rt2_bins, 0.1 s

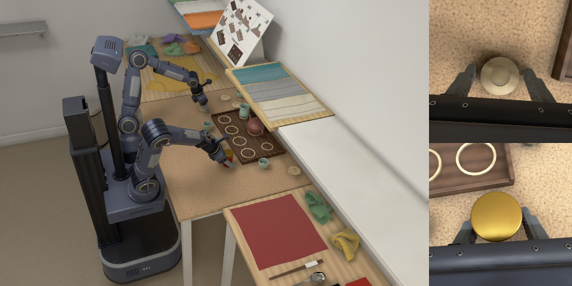R 482 -193 825, 64 -3 -77, -4 -100 0, 61. L 514 280 820, 34 4 -94, 14 -99 0, 75. Base. Camera -40 -1308 1993, 28 70 -65, 94 -34 3

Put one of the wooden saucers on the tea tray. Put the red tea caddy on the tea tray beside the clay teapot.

0 128 128 128 128 128 128 119 128 128 128 128 128 128 90 128 128 128
